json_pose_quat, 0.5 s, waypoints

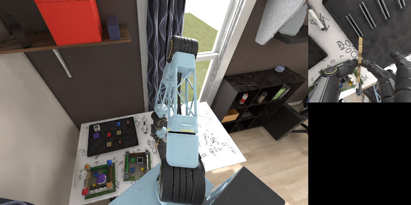R 425 -225 152, -3 -1 -100, -88 -48 3, 2, tips 0 -15 174, 30 95 176, 0 11 176, -30 96 176. Base. Camera 2 151 1168, 55 -43 -72, -62 -79 0
{"arm": {"position": [0.425, -0.225, 0.152], "rotation": [0.010, 0.861, -0.508, -0.009], "gripper": 0.002, "thumb": [0.000, -0.015, 0.174], "index": [0.030, 0.095, 0.176], "middle": [0.000, 0.011, 0.176], "ring": [-0.030, 0.096, 0.176]}, "base": [0.000, 0.000, 0.000]}

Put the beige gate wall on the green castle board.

{"arm": {"position": [0.394, -0.118, 0.154], "rotation": [0.012, 0.677, -0.736, -0.017], "gripper": 0.000, "thumb": [0.000, -0.001, 0.168], "index": [0.030, 0.094, 0.176], "middle": [0.000, -0.011, 0.165], "ring": [-0.030, 0.095, 0.176]}}
